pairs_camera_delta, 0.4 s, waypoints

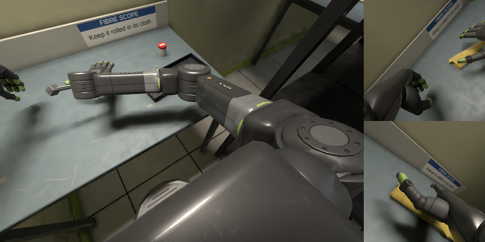R -323 -142 617, -9 27 96, -25 -94 24, 87, tips 115 46 47, 27 143 97, 4 153 102, -18 145 97, -40 123 85. L -535 -92 479, -4 50 86, 26 84 -47, 26, tips 15 -26 124, 21 -67 125, 4 -67 125, -12 -67 122, -27 -69 109. Base. Camera 1323, 4 -50 -86

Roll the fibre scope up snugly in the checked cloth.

R: position x=-9 y=+49 z=+26 rotation rx=+12.8 ry=-2.0 rz=+2.4 grip=-1 thumb thumb_x=+0 thumb_y=+0 thumb_z=+0 index index_x=+0 index_y=+0 index_z=+0 middle middle_x=+0 middle_y=+0 middle_z=+0 ring ring_x=+0 ring_y=+0 ring_z=+1 little little_x=+0 little_y=+0 little_z=+0 | L: position x=+0 y=+0 z=+0 grip=-1 thumb thumb_x=+0 thumb_y=+0 thumb_z=+0 index index_x=+0 index_y=+0 index_z=+0 middle middle_x=+0 middle_y=+0 middle_z=+1 ring ring_x=+0 ring_y=+0 ring_z=+0 little little_x=+0 little_y=-1 little_z=+0 | base forward=+0 left=+0 turn_left=+0.0
